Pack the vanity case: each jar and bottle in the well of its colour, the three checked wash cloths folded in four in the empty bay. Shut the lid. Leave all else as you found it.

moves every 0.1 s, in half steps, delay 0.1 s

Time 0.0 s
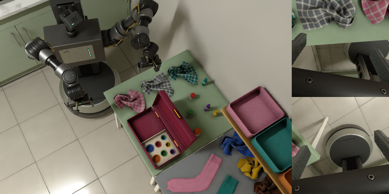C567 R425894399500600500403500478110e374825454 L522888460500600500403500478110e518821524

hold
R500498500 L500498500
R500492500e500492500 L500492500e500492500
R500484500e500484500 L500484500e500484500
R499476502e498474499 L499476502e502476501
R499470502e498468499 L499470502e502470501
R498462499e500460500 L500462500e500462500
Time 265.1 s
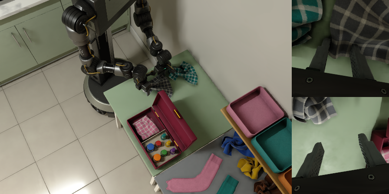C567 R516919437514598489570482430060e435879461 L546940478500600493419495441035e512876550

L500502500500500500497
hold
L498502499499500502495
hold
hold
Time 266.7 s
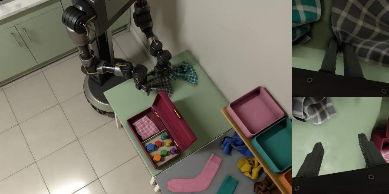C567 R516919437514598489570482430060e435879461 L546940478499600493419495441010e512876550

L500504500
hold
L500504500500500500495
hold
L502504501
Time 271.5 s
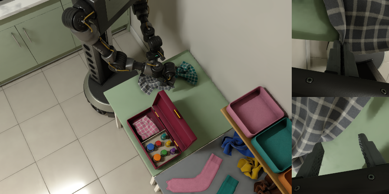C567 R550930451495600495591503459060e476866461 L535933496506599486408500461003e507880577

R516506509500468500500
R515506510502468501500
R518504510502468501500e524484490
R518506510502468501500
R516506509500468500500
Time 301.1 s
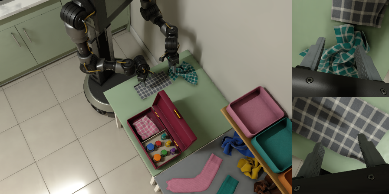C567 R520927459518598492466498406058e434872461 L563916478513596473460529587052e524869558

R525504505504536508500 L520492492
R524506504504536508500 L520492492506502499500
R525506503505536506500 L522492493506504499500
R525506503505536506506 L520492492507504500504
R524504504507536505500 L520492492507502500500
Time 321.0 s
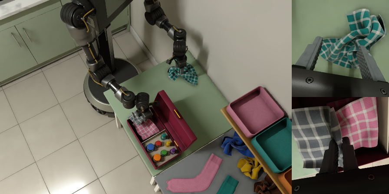C567 R517919390508599487550484415009e451864441 L574912474512598483465521591060e531865547

R518524471
R517524473502500501500
R517522473
R518524471
R517526473
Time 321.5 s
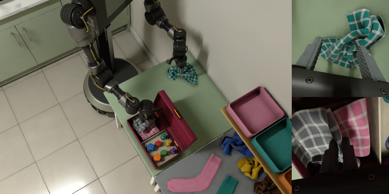C567 R522925382507599488551486415009e456859431 L574912474512598483465521591060e531865547

R515524474
R512520479
R509518484
R507512490
R505508493
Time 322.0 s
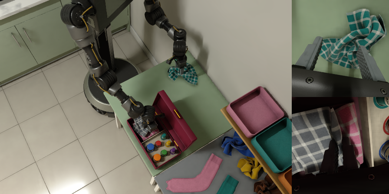C567 R525931377507599488551486415009e461853424 L574913474512598483465520591060e531865547

hold
hold
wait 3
R500500500500500500514
hold
R501500498500500500509
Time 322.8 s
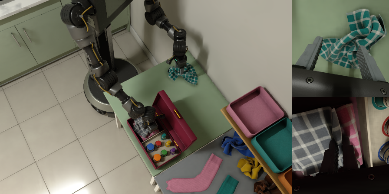C567 R525932376507599488551486415009e462852423 L574913474512598483465520591060e531865547

hold
R501500498
hold
R500500500500500500506
R501498498
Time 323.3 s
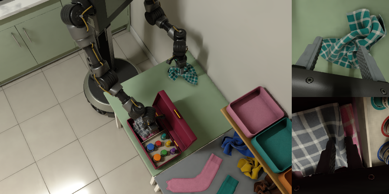C567 R526932376507599488551486415018e463851423 L574912474512598483465520591060e531865547

R502496497498500499500
R506490492497500498500
R505486489495500497500
R506480487495500497500
R504478491497500498500
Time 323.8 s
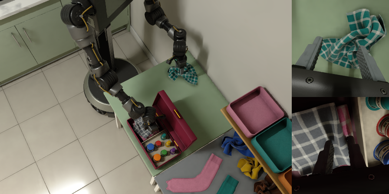C567 R527930374508599486550483415024e462851422 L574913474512598483465520591060e531865547

R502472494495500497500
R498470499495500497506
R491468506493500495500
R483466515493500495510
R474464523493500495500
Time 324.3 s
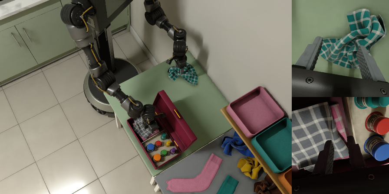C567 R527924373511598482550479416024e458854424 L574913474512598483465520591060e531865547

R470462525492500497506
R469464527492500497500
R472468527493500495500
R478476521495500497500
R484484513497500498500
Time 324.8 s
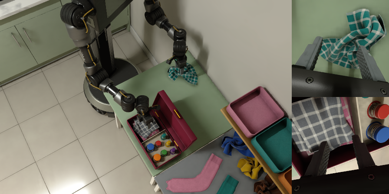C567 R520915379515596475549471418040e447862432 L574912474512598483465520591060e531865547

R492492504
hold
hold
hold
hold
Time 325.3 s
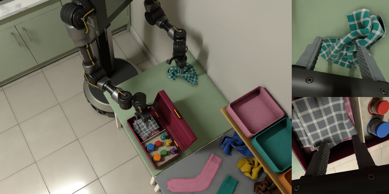C567 R517912381516595473549469418040e445864435 L574913474512598483465520591060e531865547

hold
R498500510 L498500503
R494500520 L495500507500502500500
R488502535502498501500 L493502514
R481502548504498501504 L488502521498504499500
R476504569504498501500 L483504527498506496500
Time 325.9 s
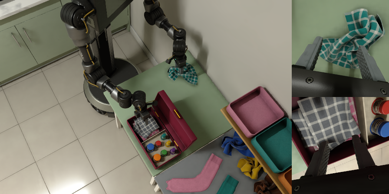C567 R516912385516595474549469418040e444865438 L573913475512598483466520592060e530865548

R471504580504496501500 L481504531498506496500
R467504589504496501500 L479506534497506498500
R469504590506498502506 L479506534497506498500
R479506590508498503500 L479506534498506496500
R491508586508496503500 L480504532498506496500
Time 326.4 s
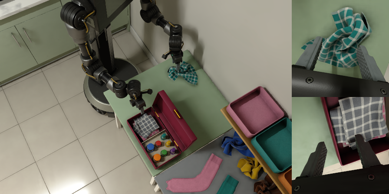C567 R509913405516596478551473419050e438871456 L568914483514597479471524593060e523869555

R508510583508496503500 L482506529497504498500
R525512583509496504505 L483506527497504498500
R542512580511496505500 L484504523497504498500
R553514578511496505500 L485504521498506499500
R559514573511496505500 L488504521498504499500
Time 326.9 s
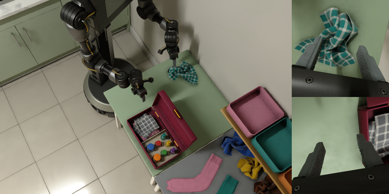C567 R512915427514598486555481418055e439872466 L563915490515596476476527593060e518871564

R563512571511496505505 L488504521498504499500
R565512565510496507500 L487504518
R565514557510496507500 L491502513498502499500
R566514546507496507500 L493502510498502499500
R567514537506498509500 L495502507
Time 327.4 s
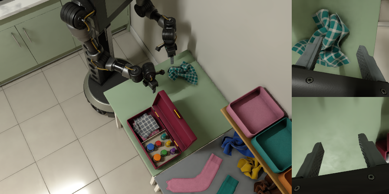C567 R528919444509600495558491419060e452869466 L561916495516595474479528594060e514872569

R567514530505498511500
R568514528503498509500 L499500502
R567514527503498509500 L499500504
R565514526504498508500
R556512522503498507500 L498500503
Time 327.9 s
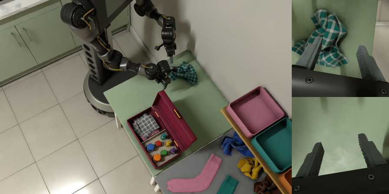C567 R546923452499600499560500420060e471862461 L560916496516595474480529594060e514872570

R545508516501498506500
R529504511502498504500e547464489
R518502505e532474488 L497500501498502499500
R509502501
R503500502 L499500502500500500500
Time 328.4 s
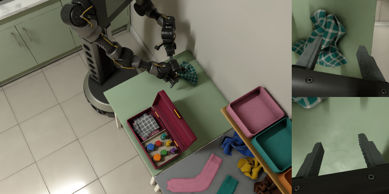C567 R556925456494600501561504421060e486852458 L560916497516595474480529594060e514872571

R499498502500500500500 L500500500
hold
hold
hold
R502500501e512488486
